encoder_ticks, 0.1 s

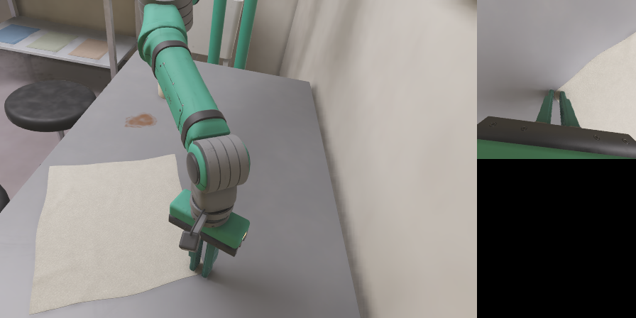R joints 19 73 -94 49 79 -77 54, 804 59 13, 0 0 -100, -38 -93 0, 16. Camera 1142 65 583, -77 5 -64, -7 98 16
2268,2883,983,2605,2952,1175,2657,16

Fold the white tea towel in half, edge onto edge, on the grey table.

2280,2879,983,2617,2949,1180,2657,9
